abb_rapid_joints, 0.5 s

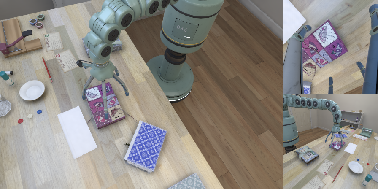R joints 12 31 8 -1 1 31 -162, 622 -256 802, 0 0 -100, -70 72 0, 182, tips 0 -100 191, 138 -45 165, 59 81 192, -59 81 192, -138 -45 165. Torso joints 126. Camera 1029 -13 1574, -50 -9 -86, -32 95 8
MoveAbsJ [11.9,31.2,8.0,-1.5,1.2,30.8,-161.9], vmax, fine, tool0;
g_MoveTo 182.3;
Set_thumb [0.0,-100.2,191.5];
Set_index [138.1,-44.9,165.0];
Set_middle [58.8,80.9,191.5];
Set_ring [-58.8,80.9,191.5];
Set_little [-138.1,-44.9,165.0];
Set_torso [126.0];

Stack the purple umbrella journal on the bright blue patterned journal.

MoveAbsJ [12.5,31.6,7.9,-1.8,2.4,30.8,-162.1], vmax, fine, tool0;
Set_thumb [0.0,-100.1,191.5];
Set_index [138.1,-45.0,164.9];
Set_middle [58.7,80.8,191.6];
Set_ring [-58.7,80.8,191.6];
Set_little [-138.1,-45.0,165.0];
